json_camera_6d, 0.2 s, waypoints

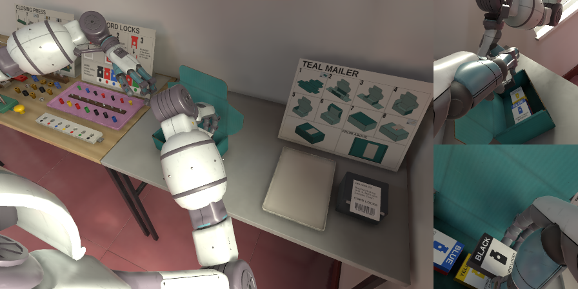R -52 -33 873, 4 66 75, 58 -62 52, 50, tips 21 22 153, 30 92 154, 5 93 154. L -272 -178 910, 25 76 61, -77 -22 59, 0, tips 84 -118 98, 33 -101 130, 6 -105 137. Base. Camera 1548, -3 -67 -74
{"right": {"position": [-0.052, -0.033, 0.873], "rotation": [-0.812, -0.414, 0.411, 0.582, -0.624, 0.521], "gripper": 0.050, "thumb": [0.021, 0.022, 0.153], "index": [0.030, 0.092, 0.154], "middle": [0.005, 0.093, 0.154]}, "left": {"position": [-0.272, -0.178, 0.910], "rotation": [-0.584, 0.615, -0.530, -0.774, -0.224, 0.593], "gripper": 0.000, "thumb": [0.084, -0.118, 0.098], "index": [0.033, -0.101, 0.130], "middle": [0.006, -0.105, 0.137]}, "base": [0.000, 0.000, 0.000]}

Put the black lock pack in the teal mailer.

{"right": {"position": [-0.049, -0.012, 0.900], "rotation": [-0.812, -0.414, 0.411, 0.582, -0.624, 0.522], "gripper": 0.035, "thumb": [0.022, 0.036, 0.151], "index": [0.030, 0.084, 0.153], "middle": [0.005, 0.088, 0.153]}, "left": {"position": [-0.272, -0.178, 0.910], "rotation": [-0.584, 0.615, -0.530, -0.774, -0.224, 0.593], "gripper": 0.000, "thumb": [0.083, -0.117, 0.098], "index": [0.033, -0.100, 0.129], "middle": [0.006, -0.106, 0.138]}, "base": [0.000, 0.000, 0.000]}
